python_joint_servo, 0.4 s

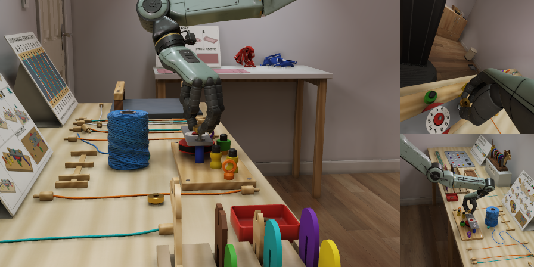R joints -5 41 41 28 -107 -130, 599 129 99, 0 0 -100, -74 67 0, 20, tips 20 37 148, 31 75 150, 8 76 150, -13 52 67. Torso joints 782. Camera 514 1229 318, 7 -97 -21, -100 -8 1
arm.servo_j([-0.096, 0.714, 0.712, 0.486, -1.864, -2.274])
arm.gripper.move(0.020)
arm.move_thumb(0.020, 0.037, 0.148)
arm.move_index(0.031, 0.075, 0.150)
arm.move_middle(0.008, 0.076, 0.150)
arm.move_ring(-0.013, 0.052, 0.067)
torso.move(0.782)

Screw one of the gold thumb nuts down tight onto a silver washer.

arm.servo_j([-0.096, 0.719, 0.693, 0.484, -1.851, -2.281])
arm.gripper.move(0.005)
arm.move_thumb(0.021, 0.054, 0.143)
arm.move_index(0.030, 0.068, 0.147)
arm.move_middle(0.008, 0.067, 0.146)
arm.move_ring(-0.013, 0.051, 0.067)
